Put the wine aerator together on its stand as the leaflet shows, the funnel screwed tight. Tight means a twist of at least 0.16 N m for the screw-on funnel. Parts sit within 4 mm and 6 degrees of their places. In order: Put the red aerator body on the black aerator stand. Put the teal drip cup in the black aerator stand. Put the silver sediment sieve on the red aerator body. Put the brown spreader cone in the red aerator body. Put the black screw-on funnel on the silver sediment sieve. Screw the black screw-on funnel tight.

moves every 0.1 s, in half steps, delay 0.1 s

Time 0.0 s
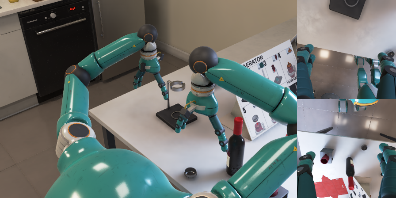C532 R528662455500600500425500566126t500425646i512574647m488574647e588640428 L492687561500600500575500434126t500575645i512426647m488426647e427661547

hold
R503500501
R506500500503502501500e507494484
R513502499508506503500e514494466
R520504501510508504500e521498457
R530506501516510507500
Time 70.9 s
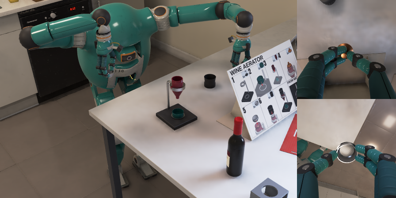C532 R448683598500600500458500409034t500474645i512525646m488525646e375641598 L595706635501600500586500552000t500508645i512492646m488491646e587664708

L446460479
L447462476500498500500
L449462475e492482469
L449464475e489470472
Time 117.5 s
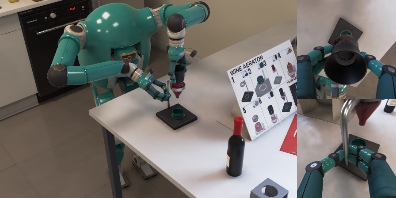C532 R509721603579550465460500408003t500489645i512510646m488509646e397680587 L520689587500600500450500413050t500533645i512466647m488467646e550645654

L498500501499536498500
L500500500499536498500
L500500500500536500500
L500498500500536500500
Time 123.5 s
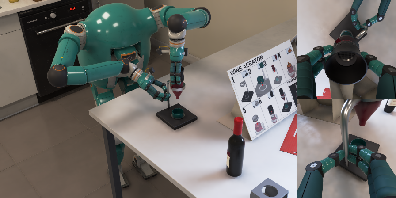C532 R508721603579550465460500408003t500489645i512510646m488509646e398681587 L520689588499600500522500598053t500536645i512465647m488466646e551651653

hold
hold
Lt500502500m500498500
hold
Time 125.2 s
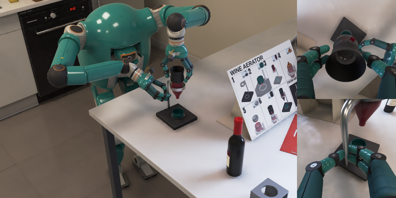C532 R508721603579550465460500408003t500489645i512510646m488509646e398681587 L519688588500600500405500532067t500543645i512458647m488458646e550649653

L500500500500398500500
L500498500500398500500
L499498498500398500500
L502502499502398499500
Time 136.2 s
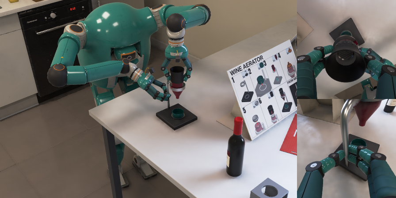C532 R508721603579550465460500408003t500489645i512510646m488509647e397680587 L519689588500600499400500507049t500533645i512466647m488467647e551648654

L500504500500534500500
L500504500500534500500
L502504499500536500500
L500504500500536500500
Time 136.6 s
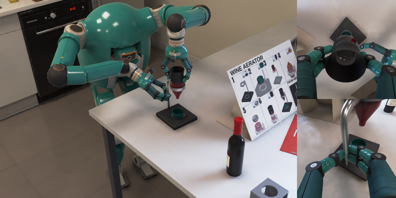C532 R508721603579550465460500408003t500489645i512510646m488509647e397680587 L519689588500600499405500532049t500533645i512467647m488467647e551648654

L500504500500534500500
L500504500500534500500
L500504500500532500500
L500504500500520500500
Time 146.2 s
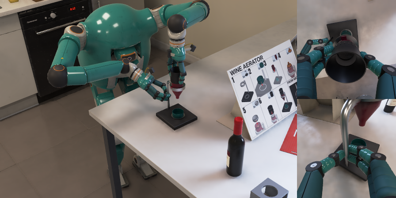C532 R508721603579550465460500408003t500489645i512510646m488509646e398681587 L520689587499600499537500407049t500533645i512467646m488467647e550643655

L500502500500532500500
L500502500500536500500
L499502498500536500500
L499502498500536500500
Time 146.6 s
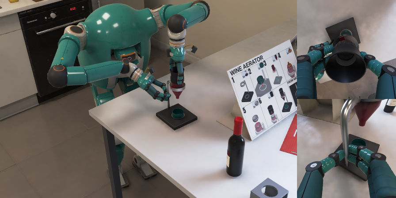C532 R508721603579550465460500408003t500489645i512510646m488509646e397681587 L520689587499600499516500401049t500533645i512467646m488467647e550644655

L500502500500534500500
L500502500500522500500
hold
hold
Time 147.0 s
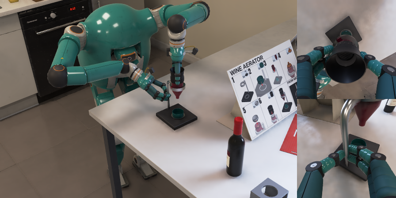C532 R508721603579550465460500408003t500489645i512510646m488509646e397681587 L520689587499600500496500400049t500533645i512467646m488467647e550645655

L500502500500516500500
L499502498500530500500
L499502498499536498500
L500502500499538498500
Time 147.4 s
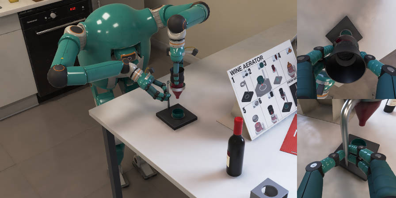C532 R508721603579550465460500408003t500489645i512510646m488509646e398681587 L520689587499600500481500402049t500533645i512466646m488467647e550645654

Rt500510496i500488494m500493497 L500502500500538500500
L500502500500534500500
L500502500500520500500
hold
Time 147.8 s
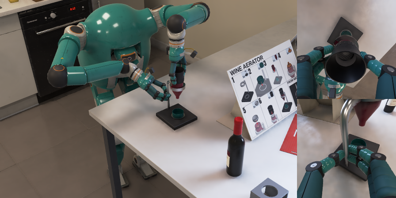C532 R508721603579550465460500408003t500489645i512510646m488508646e397681587 L520689587500600500456499410049t500533645i512466646m488467647e550646654

hold
L500502500500516500500
L500502500500532500500
L500502500500536500500
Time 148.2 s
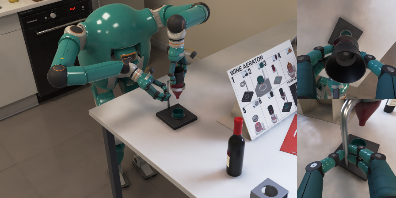C532 R508721603579550465460500408003t500489645i512510646m488508646e397681587 L520689587500600500448499414049t500533645i512466646m488467647e550646654

L500502500500536500500
L500502500500538500500
L500502500502536499500
L500502500502522499500
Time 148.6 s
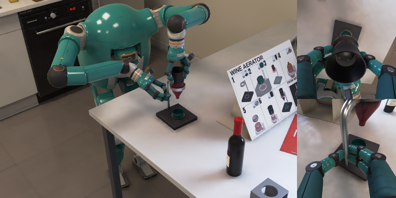C532 R508721603579550465460500408003t500489645i512510646m488508646e397681587 L519689587499600500427499431049t500533645i512466646m488467647e550647654

L500502500500508500500
hold
hold
L500502500500514500500
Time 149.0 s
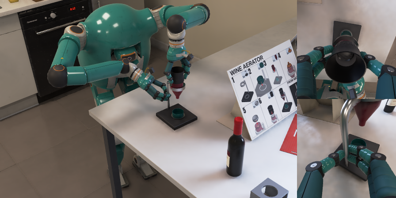C532 R508721603579550465460500408003t500489645i512510646m488508646e397681587 L519690587500600500423500436049t500533645i512466646m488467647e550647654

L500502500500526500500
L500502500500520500500
hold
hold
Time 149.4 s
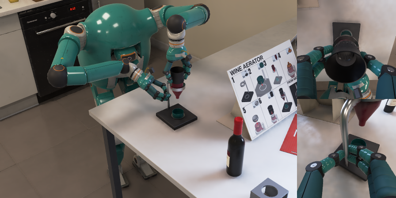C532 R508721603579550465460500408003t500489645i512510646m488508646e397681587 L519690587500600500416500445049t500533645i512466646m488468647e550647654

Lt500492498i500507499m500506499
Lt500497500i500502500m500502500
Lt500501500i500499500m500499500
Lt500502500i500498500m500498500
Lt500503500i500497500m500496500
L500502500500502500500t500504500i500496500m500496500
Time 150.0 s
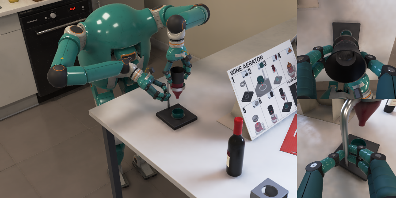C532 R508721603579550465460500408003t500489645i512510646m488508646e397681587 L519690587500600500416500445052t500535646i512465647m488466647e550647654

Lt500512500i500489500m500487500
Lt500511500m500489500
hold
hold
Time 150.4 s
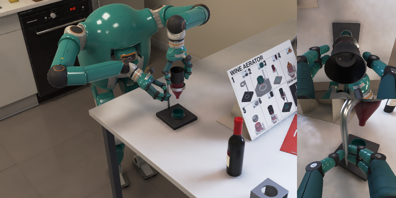C532 R508721603579550465460500408003t500489645i512510646m488508646e397681587 L519690587500600500416500446071t500545646i512456647m488456647e550647654

hold
Lt500501500
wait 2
L500494500
Rt500511495m500494498 L500486500
L500474500
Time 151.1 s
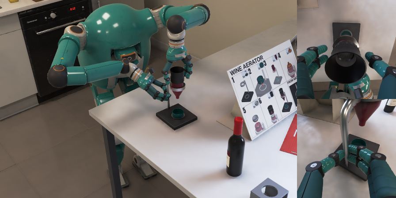C532 R508721603579550465460500408003t500489645i512509646m488508646e397681587 L519689587500600500416500446077t500548646i512453647m488453647e550647654

Rt500509497i500491496m500496499 L500460500
Rt500503499i500497499m500498500 L501442502
Rt500499500i500501500m500501500 L499434503e476456505
Rt500498500i500502500m500502500 L500438504
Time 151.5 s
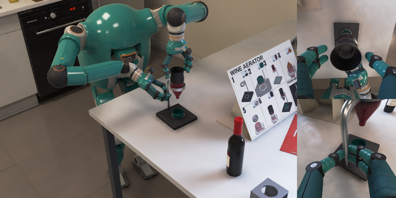C532 R508721603579550465460500408004t500488645i512510646m488509647e397681587 L520681587499600500416500446077t500548646i512453647m488453647e547643654

Rt500500499i500499500m500500499 L501452508
Rt500499500i500500499m500501500 L503472518e503476514
Rt500494500i500505500m500508500 L504486526t500501500i500499500
R496498501t500483500i500517500m500519500 L505492539e532484532
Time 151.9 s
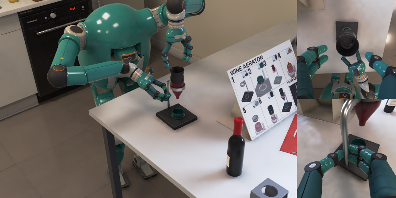C532 R508721603579550465460500408007t500487645i512511646m488510646e397681587 L520670590500600500416500446077t500548646i512453647m488453647e545636656

R489496504t500495500i500506500m500508500 L507496549
R480488510t500492500i500509500m500509500 L510494563
R472484516 L512496573m500499500
R462476518t500492500i500508500m500508500 L514498583
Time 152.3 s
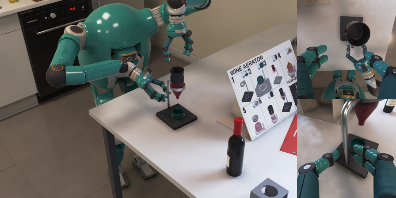C532 R505719604579550465460500408030t500475645i512523646m488523646e394680587 L522669602500600500416500446078t500549646i512453647m488453647e557633667

R455466518501500504500t500497500i500504500m500504500 L516500588
R457456515504500511500t500495500i500506500m500506500 L514500583
R459450510510500520500t500496500 L512498568e532494552
R461444509512500523500t500495500i500505500m500504500 L508498546
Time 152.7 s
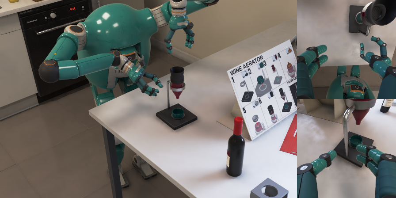C532 R497712608578553466460500408041t500470645i512529647m488529646e389673588 L524669618500600499416500446079t500549646i512453647m488453647e566633677

R463440509512500525500t500496500i500504500m500504500e479408517 L505500528
R465444503510500526500t500497500i500504500 L503500514e506500509
R468450500510500524500t500496500i500504500m500504500e482432520
R465466499512500525500i500504500m500504500
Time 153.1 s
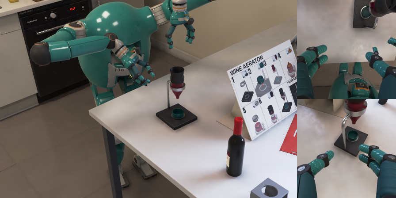C532 R487700610565571472460500408052t500465645i512534646m488534646e383652592 L526669626500600500416500446079t500549646i512453647m488453647e569633683

R469458493512500523500t500496500i500504500m500504500
R467472492513500527500t500497500m500504500
R466472490510500526500t500496500i500504500m500504500
R464476486510500526500
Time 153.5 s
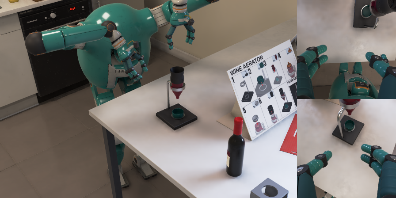C532 R481693609553582477460501409060t500461645i512538646m488538646e381645594 L526668626500600500416500446079t500549646i512453647m488453647e569632683

R465480484512500525500t500496500i500504500m500503500
R472486485511500522500
R480490487507500517500m500502500
R485496491504500511500
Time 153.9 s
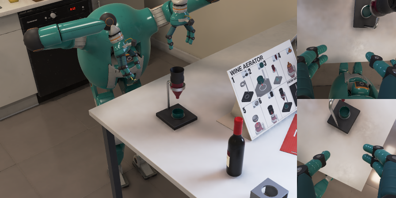C532 R473689606537591485460501408067t500457645i512542646m488541646e379642596 L526669626500600500416500446079t500549646i512453647m488453647e569632683

R491498495503500507500i500501500
R497500497
hold
hold
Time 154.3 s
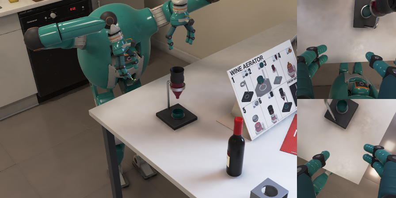C532 R471688604532594487460501408069t500456645i512543646m488542646e380642596 L526669626500600500416500446079t500549646i512453647m488453647e569632683

hold
hold
hold
hold
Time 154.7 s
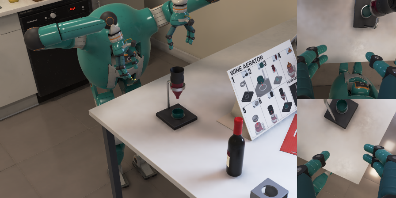C532 R471688604532594487460501408069t500456645i512543646m488542646e380642596 L526669626500600500416500446079t500549646i512453647m488453647e569632683

hold
hold
hold
hold
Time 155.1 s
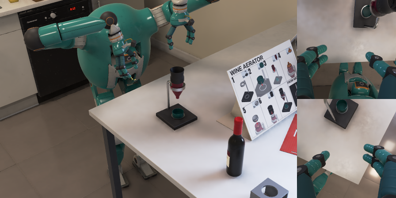C532 R471688604532594487460501408069t500456645i512543646m488542646e380642596 L526669626500600500416500446079t500549646i512453647m488453647e569632683

done
